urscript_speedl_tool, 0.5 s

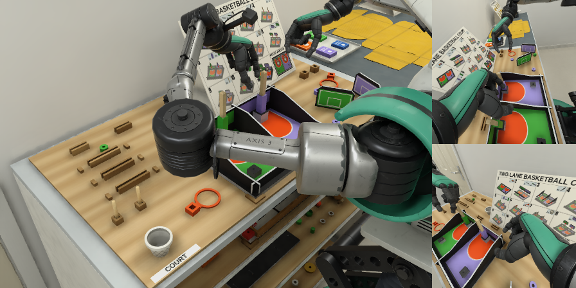R 236 510 1074, -28 77 -57, -90 0 44, 28, tips 15 17 124, 15 76 125, 6 44 74, -10 40 66, -22 40 59. L 90 493 886, 37 92 -14, -37 0 -93, 28, tips 15 -17 124, 15 -77 125, 7 -44 74, -10 -40 66, -21 -39 60. Base. Camera 707, 0 62 78, 100 0 0

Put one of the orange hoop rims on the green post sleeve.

speedl(in_tool([0.000, 0.000, 0.000, 0.00, 0.00, 0.00]), a=5) # right
rq_move(181) # right
set_thumb([0.000, 0.000, 0.000]) # right
set_index([0.000, 0.000, 0.000]) # right
set_middle([0.000, 0.000, 0.000]) # right
set_ring([0.000, 0.000, 0.000]) # right
set_little([0.000, 0.000, 0.000]) # right
speedl(in_tool([-0.031, 0.161, 0.017, 0.24, 0.01, -0.55]), a=5) # left
rq_move(181) # left
set_thumb([0.000, 0.000, 0.000]) # left
set_index([0.000, 0.000, 0.000]) # left
set_middle([0.000, 0.000, 0.000]) # left
set_ring([0.000, 0.000, 0.000]) # left
set_little([0.000, 0.000, 0.000]) # left
set_base([0.000, 0.000, 0.000])
